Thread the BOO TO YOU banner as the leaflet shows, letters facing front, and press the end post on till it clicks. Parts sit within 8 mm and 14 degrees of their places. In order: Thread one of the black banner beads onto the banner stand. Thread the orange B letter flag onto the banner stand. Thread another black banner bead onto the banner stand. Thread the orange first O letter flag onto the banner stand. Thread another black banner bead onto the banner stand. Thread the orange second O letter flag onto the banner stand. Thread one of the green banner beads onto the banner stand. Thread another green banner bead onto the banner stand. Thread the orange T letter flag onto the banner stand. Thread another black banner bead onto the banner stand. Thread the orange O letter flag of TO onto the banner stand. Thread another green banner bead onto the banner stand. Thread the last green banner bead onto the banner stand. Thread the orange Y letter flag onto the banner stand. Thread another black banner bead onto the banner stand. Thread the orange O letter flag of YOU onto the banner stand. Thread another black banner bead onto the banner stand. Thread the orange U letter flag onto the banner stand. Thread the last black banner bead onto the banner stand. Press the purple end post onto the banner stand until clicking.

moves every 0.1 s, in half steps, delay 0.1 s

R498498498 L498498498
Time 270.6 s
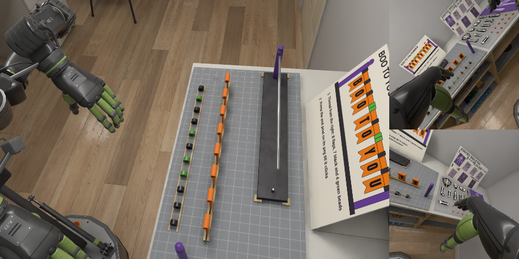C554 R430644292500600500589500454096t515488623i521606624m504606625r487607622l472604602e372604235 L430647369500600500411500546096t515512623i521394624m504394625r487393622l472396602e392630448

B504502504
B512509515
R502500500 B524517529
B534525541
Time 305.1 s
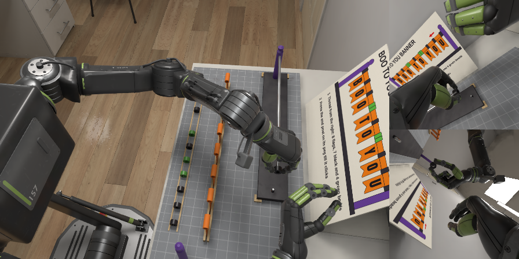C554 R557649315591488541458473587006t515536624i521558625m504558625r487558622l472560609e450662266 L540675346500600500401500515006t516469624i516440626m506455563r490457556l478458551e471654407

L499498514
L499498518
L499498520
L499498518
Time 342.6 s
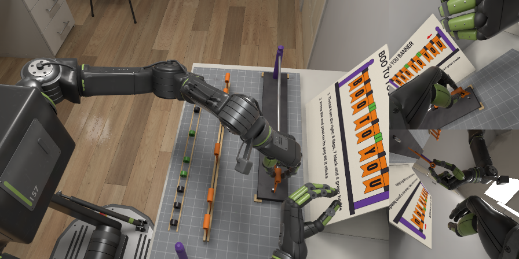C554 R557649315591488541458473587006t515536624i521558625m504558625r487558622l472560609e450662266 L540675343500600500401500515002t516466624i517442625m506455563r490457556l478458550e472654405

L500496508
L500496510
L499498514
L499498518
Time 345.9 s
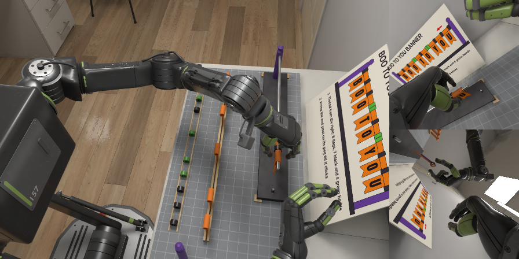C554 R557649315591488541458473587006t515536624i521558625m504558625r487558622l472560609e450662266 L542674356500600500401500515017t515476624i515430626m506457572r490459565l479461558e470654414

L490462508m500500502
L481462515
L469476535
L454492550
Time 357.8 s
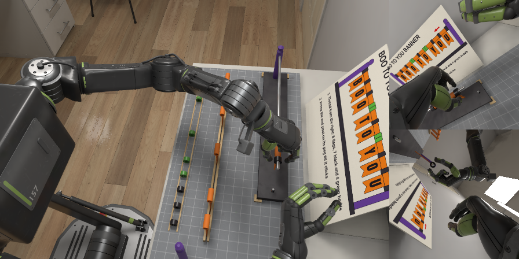C554 R557649315591488541458473587006t515536624i521558625m504558625r487558622l472560609e450662266 L541675354500600500401500515016t515475624i515431626m507456570r490459561l479461556e470655412

L500480500r500500502e504484496
L498472498m500500502r500500502l500500502
L494464504m500500502r500500502
L486460509m500500502r500500502l500500502
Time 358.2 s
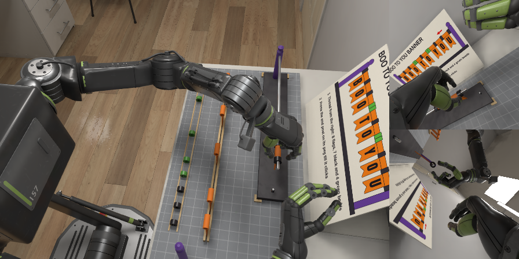C554 R557650315591488541458473587006t515536624i521558625m504558625r487558622l472560609e450662266 L542671354500600500401500515015t515474625i515432626m506456572r490459564l478461558e471652412

L477468525m500500502
L468488545
L460504561
L455506570
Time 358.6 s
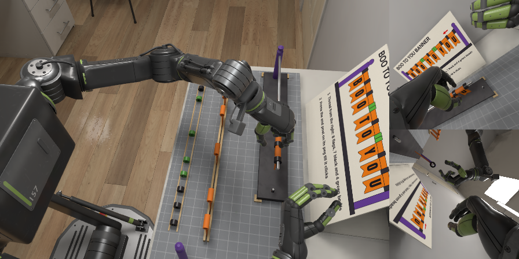C554 R557649315591488541458473587006t515536624i521558625m504558625r487558622l472560609e450662266 L536666361501600500401501515015t515474625i515432626m506456574r490459565l478461559e470651418

L453508574
L453508574
L453508574e455506572
L451506572
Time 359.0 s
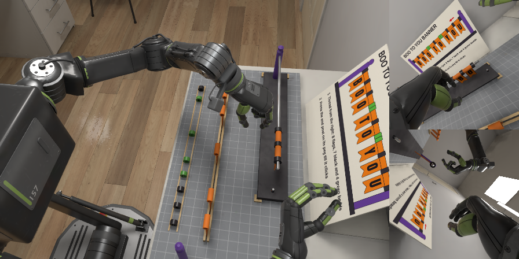C554 R557649315591489541458473587006t515536624i521558625m504558625r487558622l472560609e450662266 L527668378501600500401501515015t515474625i515432626m506456574r490459565l478461559e462655434

L449506572
L449510572
L449512570
L452518564
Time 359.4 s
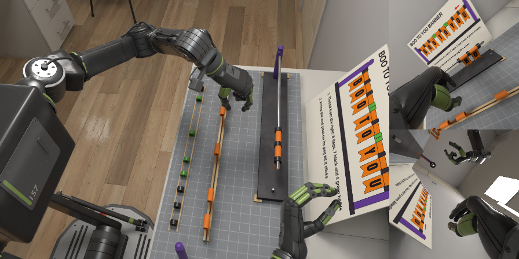C554 R557649315591489541458473587006t515536624i521558625m504558625r487558622l472560609e450662266 L516671395501600500401501515015t515474625i515432626m506456574r490459566l478461559e449656450

L460528553
L473542537
L485548521
L494546508
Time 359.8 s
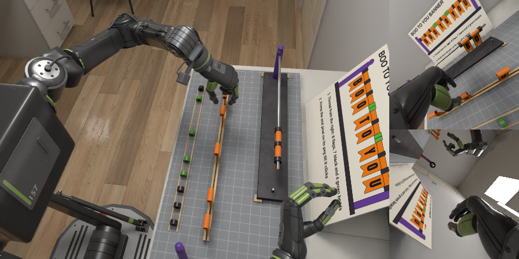C554 R557649315591489541458473587006t515536624i521558625m504558625r487558622l472560609e450662266 L509679405500600500401500515015t515474625i515432626m506456574r490459566l478461559e435655461

L496540502
L496530500
L498520498
L498510498
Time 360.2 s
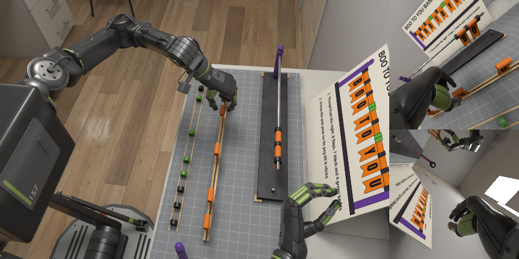C554 R557649315591488541458473587006t515536624i521558625m504558625r487558622l472560609e450662266 L508687406500600500401500515015t515474625i515432626m506456574r490459566l478461559e431656463

L498504498
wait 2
L498496498
hold
Lt500495500i500506500
hold
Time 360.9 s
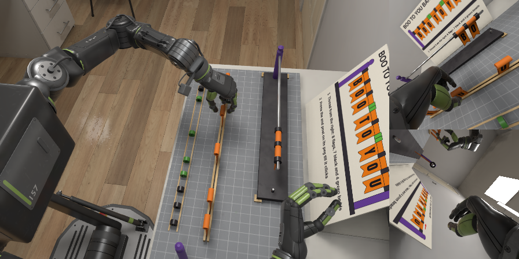C554 R557649315591489541458473587006t515536624i521558625m504558625r487558622l472560609e450662266 L508688406500600500401500515015t515474625i515432626m506456574r490459566l478461559e431656463

Lt499495500i500506500
Lt500495500i501506500
Lt500495500i501506500
Lt500495500i501507500
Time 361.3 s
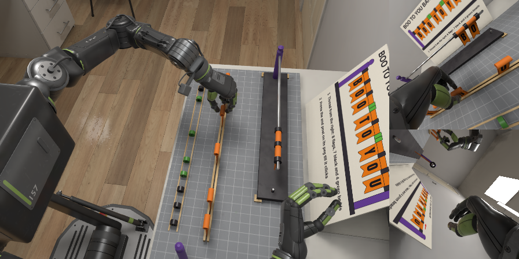C554 R557649315591489541458473587006t515536624i521558625m504558625r487558622l472560609e450662266 L509688406500600500401500515005t515468625i516440626m506456574r490459566l478461559e431656463

Lt500497499i500504499
Lt501493498i501508497m500500499r500500499l501500499
Lt501488496i502512495m500500497r500500497l501500497
hold
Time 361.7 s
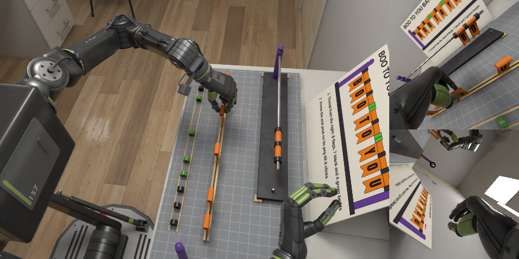C554 R557649315591489541458473587006t515536624i521558625m504558625r487558622l472560609e450662266 L509688406500600500401500515003t515467625i516442626m506456574r490459565l479461559e431656463

Lt501488496m500500497r500500497l501500497
Lm500500497r500500497
Lm500500497l500500498
Lm500500497r500500497l500500498
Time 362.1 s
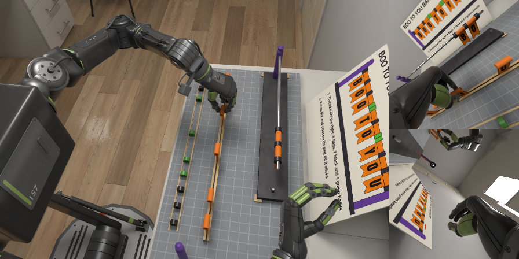C554 R557649315591489541458473587006t515536624i521558625m504558625r487558622l472560609e450662266 L509688406500600500401500515002t515466624i516442626m506456570r490459561l480461556e431656463

hold
Lm500500497r500499497l500499498
L498496498
L498492498m500500497r500499498
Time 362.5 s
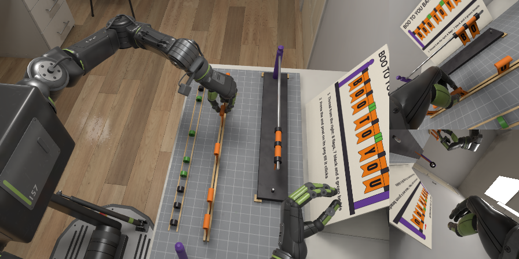C554 R557649315591489541458473587006t515536624i521558625m504558625r487558622l472560609e450662266 L509688406500600500401500515002t515466624i516442626m507456567r490459558l479461553e431656463

L498484498l500499499
L498476498
L498466498m500499499r499499499l500499499
L500456496
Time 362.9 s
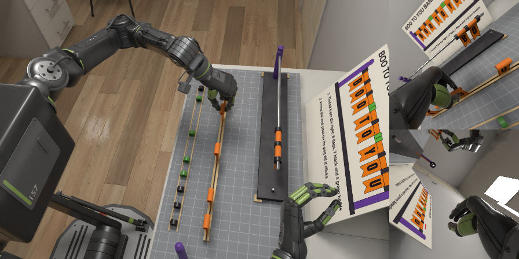C554 R557649315591489541458473587006t515536624i521558625m504558625r487558622l472560609e450662266 L509686406500600500401500515002t515466624i516442626m507456564r490458557l479459552e432656463

L509456484
L521464467
L534476449
L542484438e568508445
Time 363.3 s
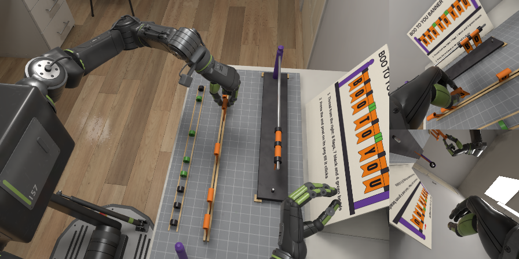C554 R557649315591488541458473587006t515536624i521558625m504558625r487558622l472560609e450662266 L511677403500600500401500515003t515466624i516442626m507455563r489458556l478459551e438656459

L541488427
L535490421
L525494417
L517496411
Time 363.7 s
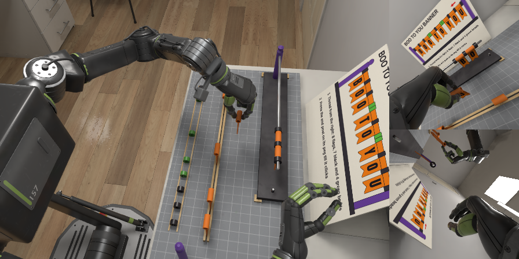C554 R557649315591489541458473587006t515536624i521558625m504558625r487558622l472560609e450662266 L520675387500600500401500515003t515466624i516442626m507455563r489458556l478459551e452658446

L511498408
L507496410
L505496412
L505498412
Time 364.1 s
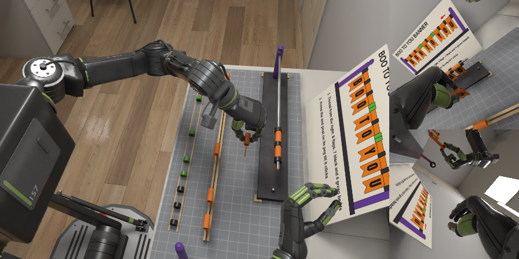C554 R557649315591489541458473587006t515536624i521558625m504558625r487558622l472560609e450662266 L524675368500600500401500515003t515466624i516442626m507455563r489458556l478459551e463659431

L509498414
L511496416
L521494427e522482435
L534496445
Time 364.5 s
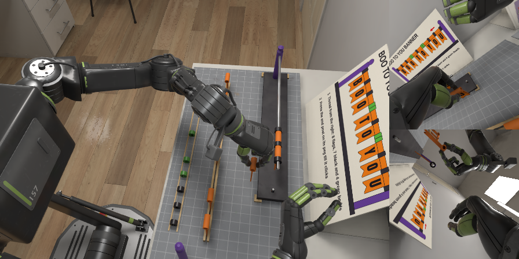C554 R557649315591488541458473587006t515536624i521558625m504558625r487558622l472560609e450662266 L526675349500600500401500515003t515466624i516443626m507455563r489458556l478459551e469658414

L543498468
L543500484
L538500497
L528498507
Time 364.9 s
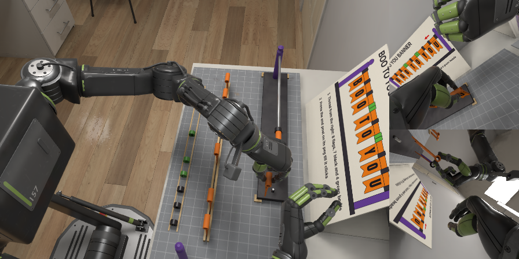C554 R557649315591488541458473587006t515536624i521558625m504558625r487558622l472560609e450662266 L535675340499600500401499515002t515466624i516443626m507455563r489458556l478459551e472654404

L516498509
L506498508
L500498506
Lt502489497l500499500
